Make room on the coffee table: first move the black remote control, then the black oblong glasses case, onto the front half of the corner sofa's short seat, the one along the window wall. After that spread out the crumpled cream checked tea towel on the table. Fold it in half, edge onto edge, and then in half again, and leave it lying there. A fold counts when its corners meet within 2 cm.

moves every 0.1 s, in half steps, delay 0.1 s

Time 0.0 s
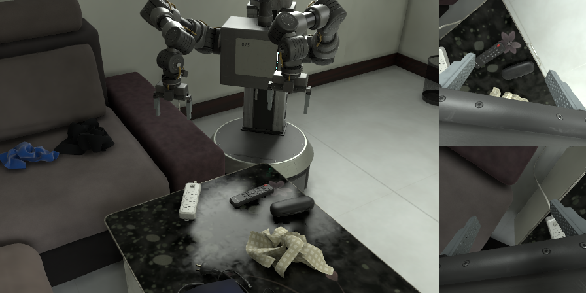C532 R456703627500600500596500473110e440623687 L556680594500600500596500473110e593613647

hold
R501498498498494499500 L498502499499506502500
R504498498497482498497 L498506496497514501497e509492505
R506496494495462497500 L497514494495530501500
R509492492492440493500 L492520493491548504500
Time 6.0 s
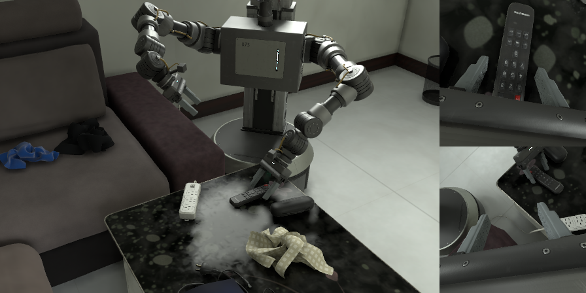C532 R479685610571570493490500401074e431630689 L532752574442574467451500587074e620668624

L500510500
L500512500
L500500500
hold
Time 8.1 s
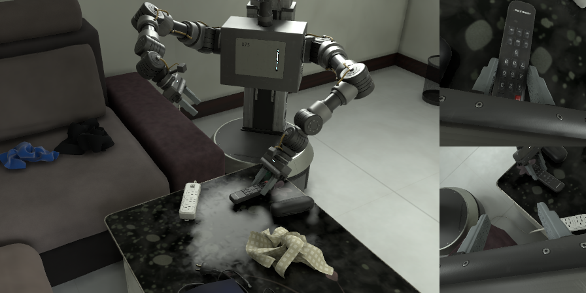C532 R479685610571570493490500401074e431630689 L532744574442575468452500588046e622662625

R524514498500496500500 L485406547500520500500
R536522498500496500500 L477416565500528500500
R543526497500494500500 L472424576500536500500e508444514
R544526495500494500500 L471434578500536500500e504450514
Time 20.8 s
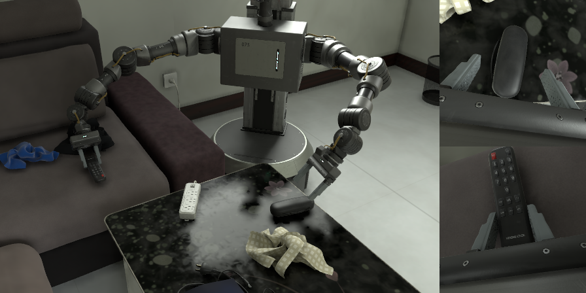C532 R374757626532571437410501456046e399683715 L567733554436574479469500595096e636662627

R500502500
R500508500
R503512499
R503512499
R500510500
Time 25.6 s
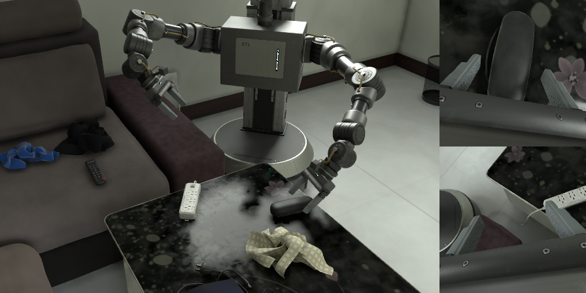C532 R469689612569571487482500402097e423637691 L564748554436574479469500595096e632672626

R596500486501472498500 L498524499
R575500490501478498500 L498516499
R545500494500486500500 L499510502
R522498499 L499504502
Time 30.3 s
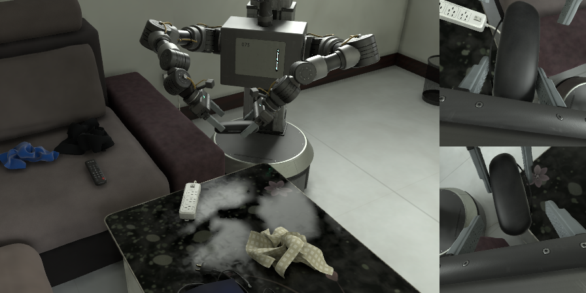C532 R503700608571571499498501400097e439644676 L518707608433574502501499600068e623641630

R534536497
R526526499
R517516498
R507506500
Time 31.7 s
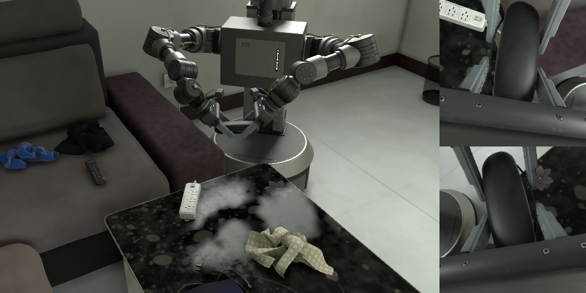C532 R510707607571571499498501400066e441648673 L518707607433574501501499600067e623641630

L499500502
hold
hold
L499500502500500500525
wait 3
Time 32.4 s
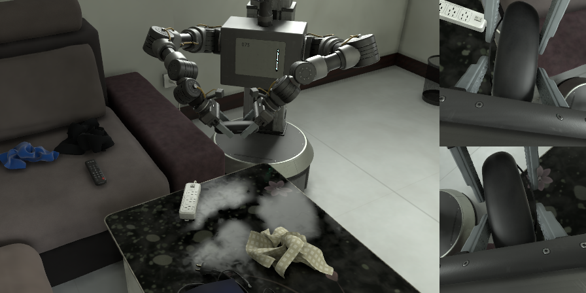C532 R510707607571571499498501400067e441648673 L518707608433574501501499600088e623641630

hold
R500500500
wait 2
R497494501 L509488501
R493488500 L522476499
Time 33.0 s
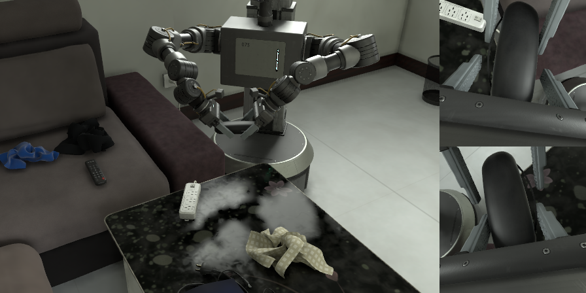C532 R510707607571571499498501400067e441648673 L519706608433574501501499600092e624640630

R479478504498504499500 L542456492499496502500
R461474508500510500500 L556450479498490503494e556472523
R431478516500520500500 L553470456495476504500
R407490525500530500500 L537500436493466508489
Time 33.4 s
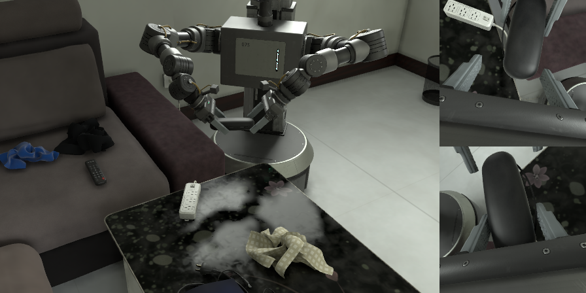C532 R502702608570571494491500400067e434645678 L528698603431572494493501600086e633636634

R393502531501536498500 L524522422495458509500
R391506530501538498500 L521528420494456510496
R391506530500538500500 L521530420492456509500
R390506531500538500500 L522530418492456509496
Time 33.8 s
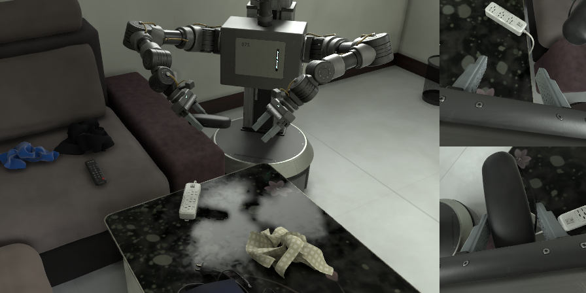C532 R480703614566570475465500406067e415648695 L533703587432567471464504593077e636642632

R393512531500536500500 L516530419492458509500
R393520531502536501500 L513530420492460509497e483530486
R394526529502534501500 L509528420493462508500e474526485
R395532530500532500500 L505528422493464508500e470528485
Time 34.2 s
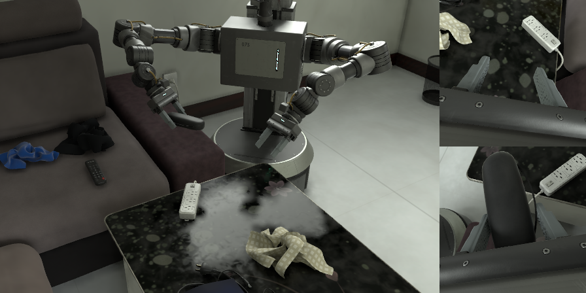C532 R460706620559571461445501417067e405651708 L536709572438562452442504581070e635647630

R398540529500530500500 L503528423495468509500e463530484
R401546528500530500500 L499526426495470509497
R402552527500528500500 L496526426494472506500
R403558528500526500500 L491526431494474506500
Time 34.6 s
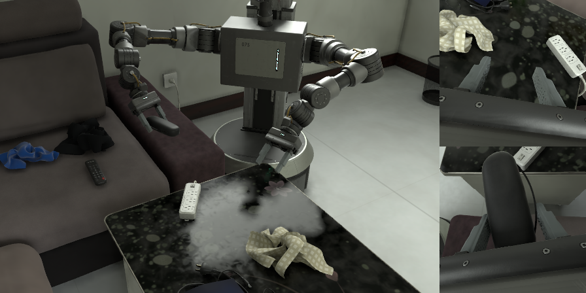C532 R437716626548571448426501433067e396659726 L536715555449556435423503564067e625655626

R406558527500526500500 L490524430495476504500
R408560528500526500500 L490524430495476504500
R406560527500526500500 L489524431495476504500
R406562527500524500500 L488524433496476507497
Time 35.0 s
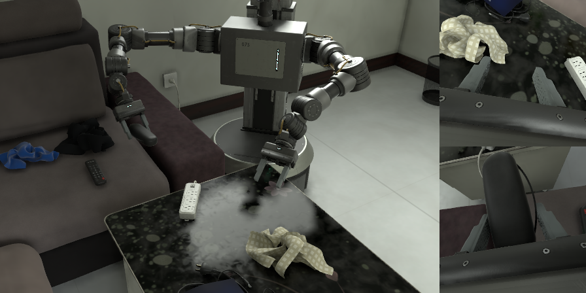C532 R420727631539571441416501445067e393665733 L535720542457553427415502552067e617660624

R412562525500524500500e491524536 L489522434496478507500
R419564525499522502500e497522526 L491520439495480504500
R438570520499518502500 L494516455496484502500
R461576512500510500500 L494510474498490503500
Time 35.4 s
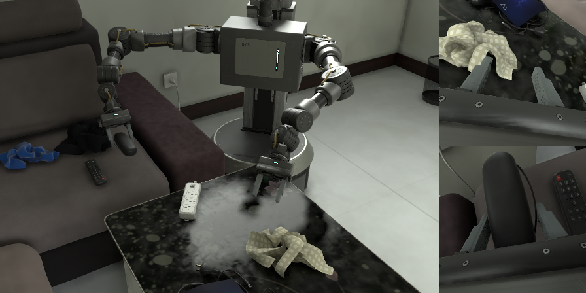C532 R402740636529571436409501459067e391670741 L533724529467550420408500539064e604669623

R483576506500506500500 L498504487
R495568501 L499502495
R500550500 L498498499498500499500
R502530501
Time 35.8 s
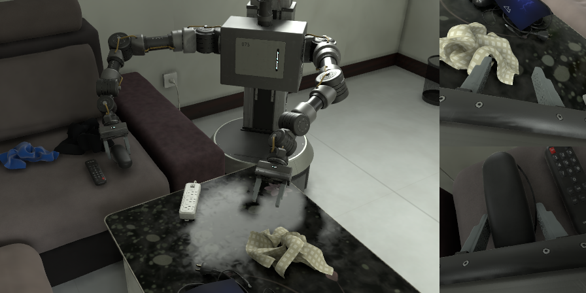C532 R399756637527571435407501463067e392677738 L532725527469549419407499536064e599672624

R500514500
hold
hold
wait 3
R502502501
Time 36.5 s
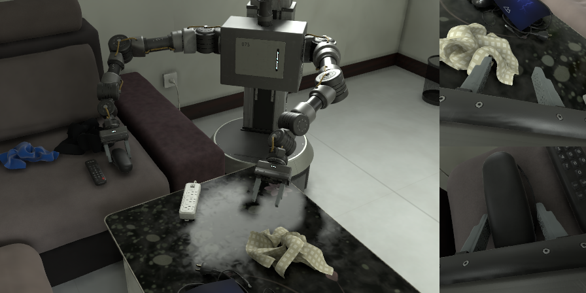C532 R399758637527571435407501463067e392678738 L532725527469549419407500536064e599671624

R502508501
R500512500
R500512500
R500500500
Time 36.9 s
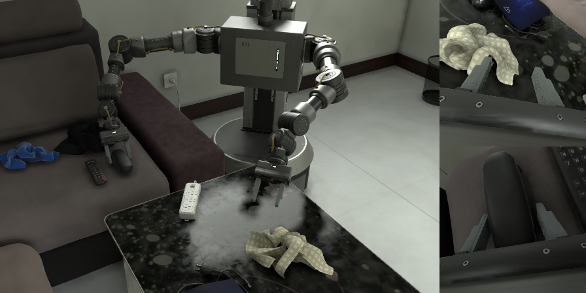C532 R399759637527570434407501463067e392679738 L532725527469549419407500536064e599671624

hold
hold
hold
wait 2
R500500500500500500518
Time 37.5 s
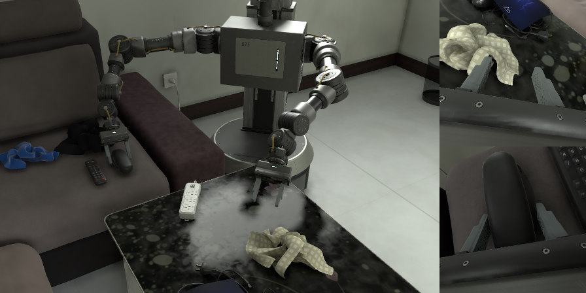C532 R399759637527571434407501463067e392679738 L532725527469549419407500536064e599671624

hold
hold
hold
hold
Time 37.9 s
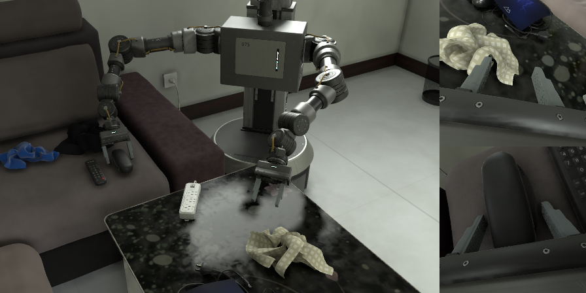C532 R399759637527571434407501463085e392679738 L532725527469549419407500536064e599671624

hold
R500484500
R499464502
R498430503
R499404506
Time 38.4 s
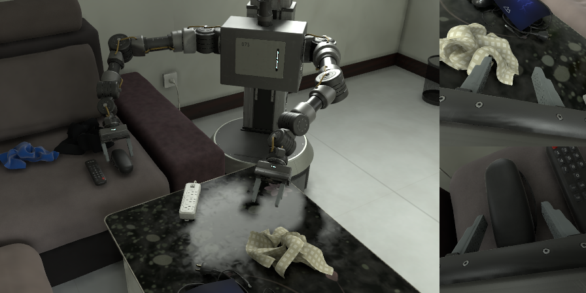C532 R398753638527571434407501463085e391676740 L532725527469549419407500536064e599671624

R502388504
R507382504498498499493
R518384501498494499500
R531384499497492498484
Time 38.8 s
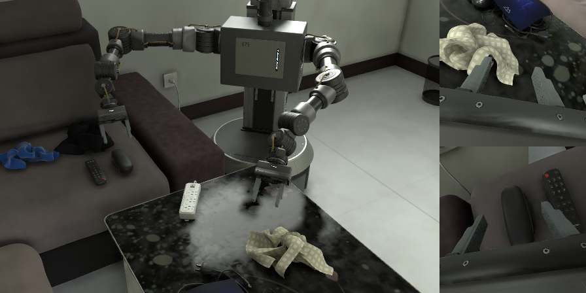C532 R400729639528570434408500462078e391669746 L532725527469549419407500536064e599672624

R547388495496488495500e502462504
R558392492494486494491
R565396491494484494500
R570400490494484494490
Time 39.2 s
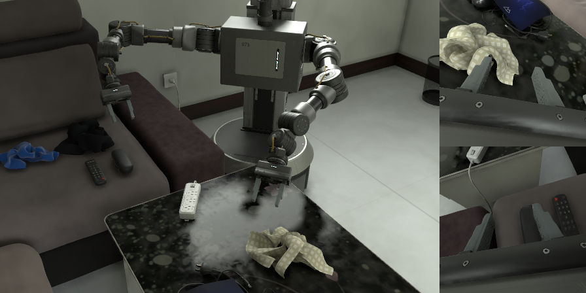C532 R411707637536566434412501453060e391662746 L532725527469549419407500536064e599672624

R575402490492482493500
R579406490491482495493
R588414491490480494500
R596422490491478492497
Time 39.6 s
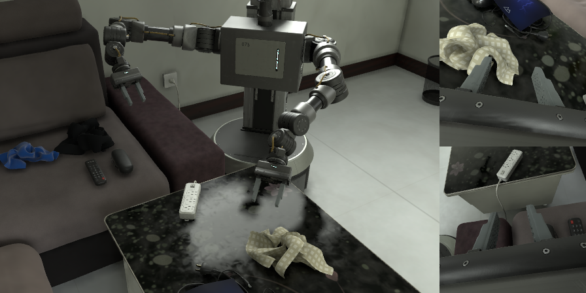C532 R427688635546561435418501443043e392657743 L532725527469549419407500536064e599672624

R607440490489474491500e507482472
R612460490487472490500e507486472
R617478493487472490500
R610490494487474490500
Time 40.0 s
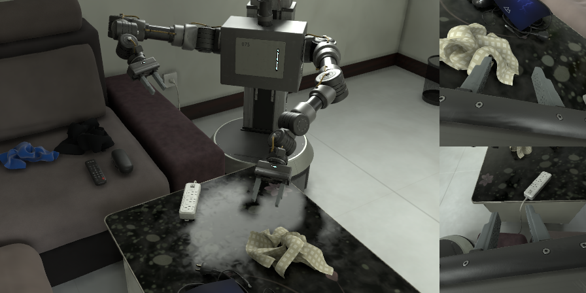C532 R450679633561552441430501428040e394654737 L532725527469549419407500536064e599671624

R585496496491480492500
R555498497494486494500
R526498499
hold
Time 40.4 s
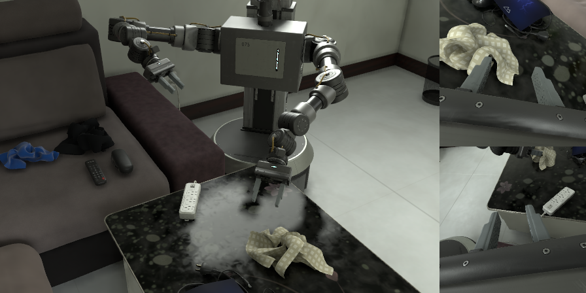C532 R463678633569548446438500421040e395655732 L532725527469549419407500536064e599671624

R500500500498498499500
R500500500
hold
R500504500 L500504500
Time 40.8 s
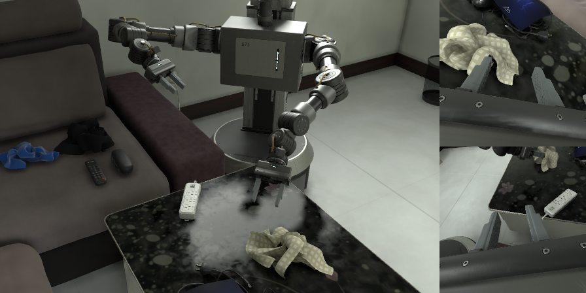C532 R463678633570547446439499421040e395655732 L532725527469549419407500536064e599671624

R500516500e499514502 L500516500e500516500
R500534500e499530502 L500534500e500532500
R500548500e499542502 L500550500e500546500
R500548500e499544502 L500548500e500546500
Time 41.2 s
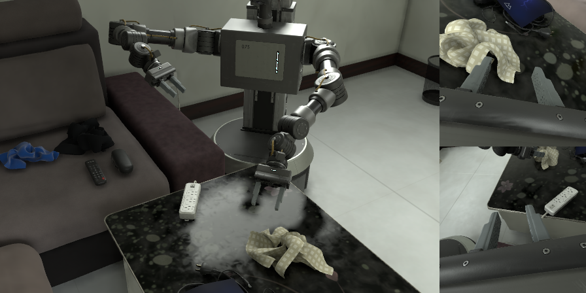C532 R463685633570547446439500421040e395660732 L532731527469549419407500536064e599677624

R500544500e500544500 L499544502e500544500
R500542500e500544500 L500542500e500542500
R500540500e500542500 L500542500e500542500
R500538500e500540500 L500540500e500540500
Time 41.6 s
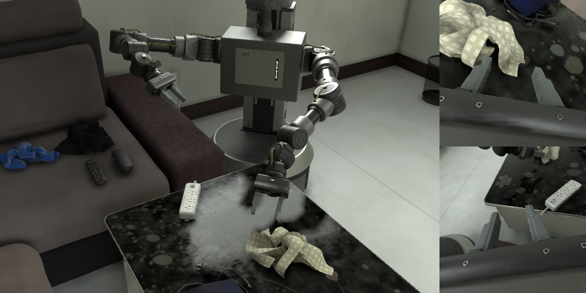C532 R463694633570547446439499421040e394669732 L532740527469549419407500536064e598686624

R500528500e502536501 L500528500e503534499
L500514500
R502502501
hold
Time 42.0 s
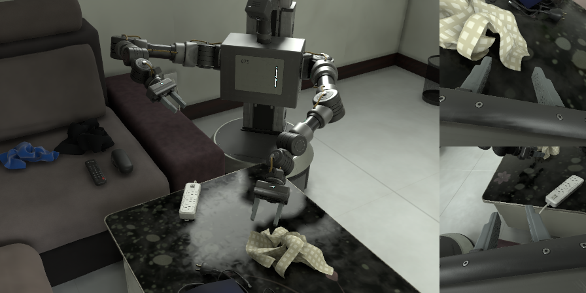C532 R463697633570547446439499421040e395674732 L532744527469549419407500536064e599691624

hold
hold
L500500500500500500493
L504502498
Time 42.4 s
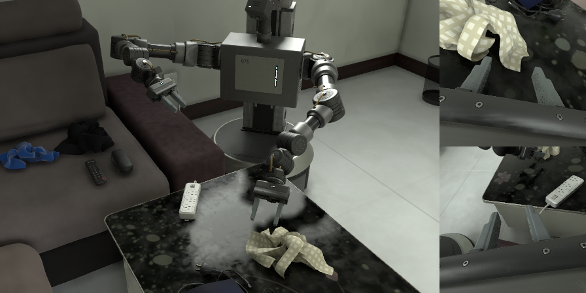C532 R463697633570547446439499421040e395674732 L532744527469549419407500536064e599691624

L507508492500500500475
L511516481
L513522473498500499493
L508526470
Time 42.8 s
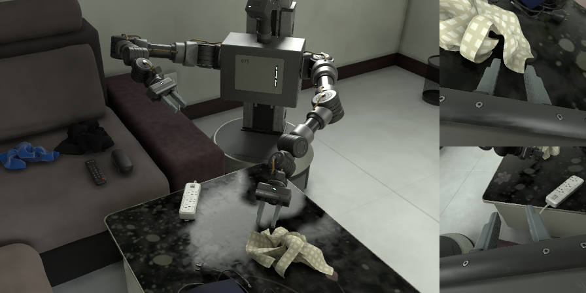C532 R463697633570547446439499421040e395674732 L534747523469549419407500536037e597694624

L499522469
L493516480
L495508488
hold
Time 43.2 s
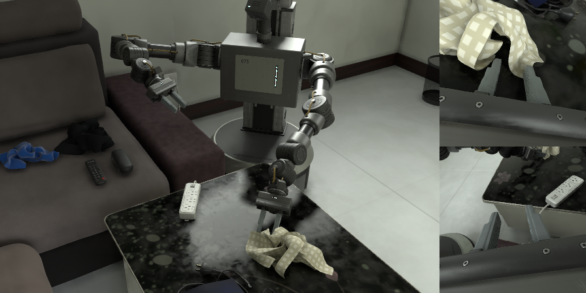C532 R463697633570547446439499421040e395674732 L534751519469549419407500536037e589700626

hold
hold
L500500500499500502464
hold
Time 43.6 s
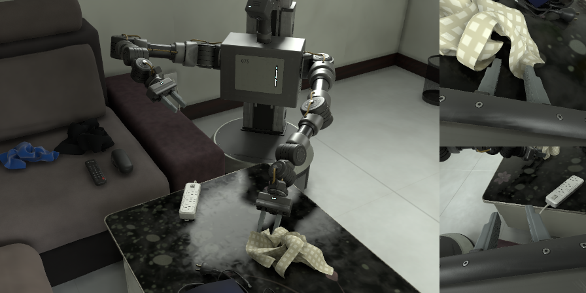C532 R463697633570547446439499421040e395674732 L534751519469549418407500536037e589700626

hold
hold
hold
hold
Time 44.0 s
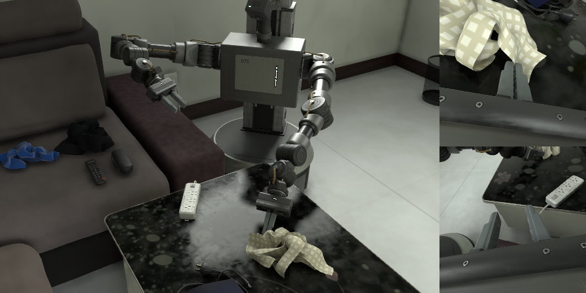C532 R463697633570547446439499421040e395674732 L534751519469548418407500536002e589700626

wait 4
L501486503499500497500
L502470508499502495500
L502442517495504493500
L502422524493506489500
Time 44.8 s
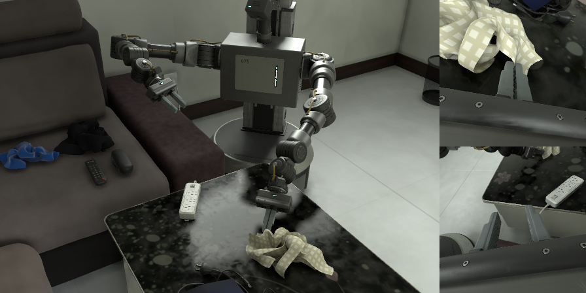C532 R463697633570547446439499421040e395674732 L534745520469548418407504537002e594694625

L501408531492508486500
R500500500500502500500 L502400533492510486500
R505500499499504497500 L502398536489510482500
R511500497498504496500 L502396540489510480500
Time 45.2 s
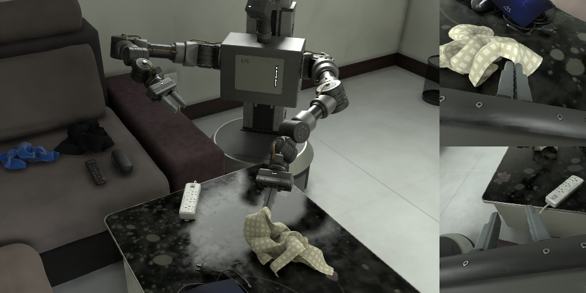C532 R463698633569547445438500421040e395674732 L534728526469546417410514541002e601682624

R516502493496504495500 L501396547486510476500e521410516
R518502492496506495500 L502396549484508475500e516408525
R523502492496508495500 L501396551485508473500
R523502492496508495500 L502396552485508473500
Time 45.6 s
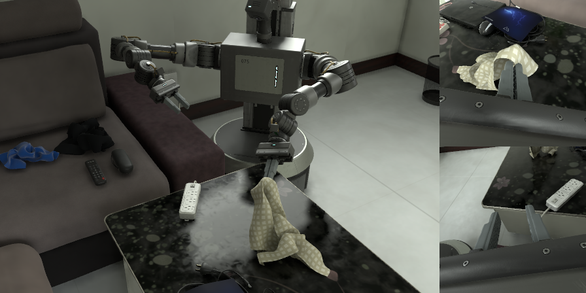C532 R467698631569543441435500424040e394676731 L534704537471541414418535545002e607660629

R521502491494508494500 L502394552485508473500
R522502490494508494500 L502394552485508473500
R521502491495508493500 L501396551485508473500
R523502492495508493500 L501396551484508472500
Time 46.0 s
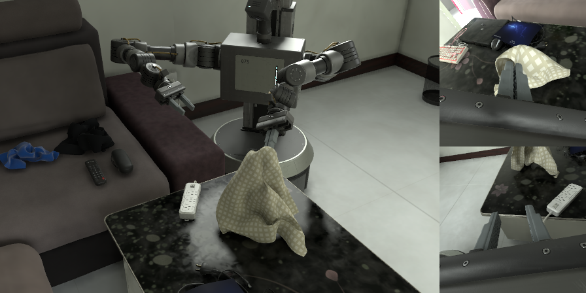C532 R471698629567538436431500428040e395678729 L535683548473537411429555544002e609644636

R524502491494508494500 L502400549485508473500
R525502489496508495500 L500402548487506474500e493430549
R527502490494508494500 L502406545487504474500e489434551
R527504490494508494500 L501410542487504474500
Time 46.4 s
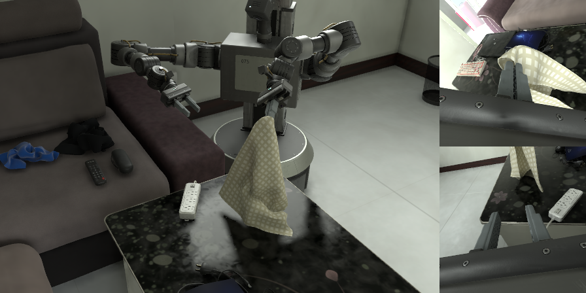C532 R476699627564532431427500432040e395679727 L535663558476533409443571541002e608630646

R529504486494508494500 L502414540490504473500
R529502486494508494500 L502416540489502475500
R529502486492510493500 L502412540489502475500
R528502488493510496500 L500414539489502475500
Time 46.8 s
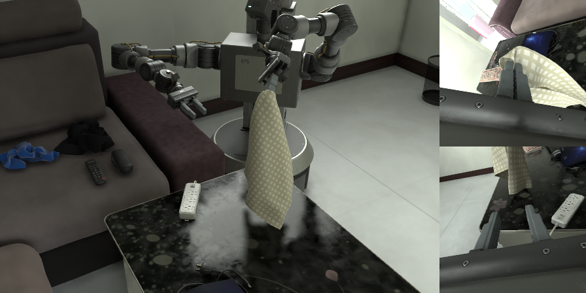C532 R482700624561526426423501437040e396681722 L535645566479530407458583536002e606621656

R528502488493508496500 L501418538491504476500
R528500488493506496500 L502424536490504478500
R521502491496506495500 L502440529491502483500
R513500494498504496500 L502460517494500490500
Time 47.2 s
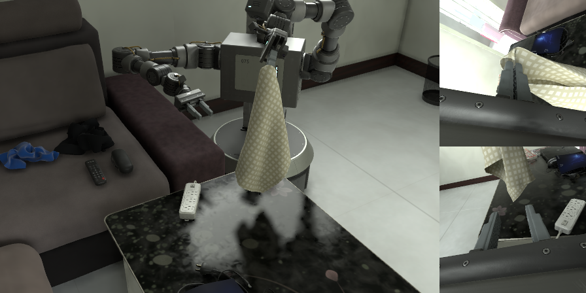C532 R487700622558522422420500441040e398683717 L536630573481526405472591531002e604614665

L500482507499500495500
L499494502
hold
hold
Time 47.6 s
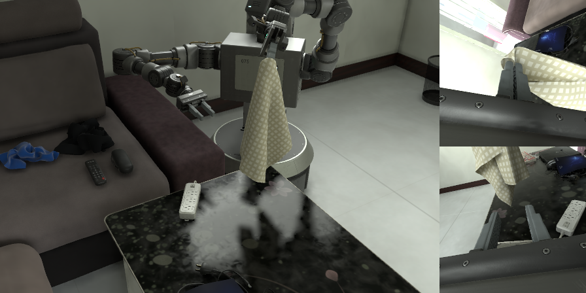C532 R488700621558521421419501441040e398684716 L536628574482526405474592530002e603613666

hold
hold
hold
hold
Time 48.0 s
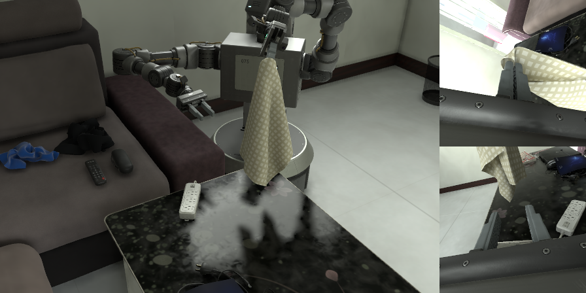C532 R488700621558521421419501441040e398684716 L536628574482526405474592530002e603613666

hold
hold
hold
hold
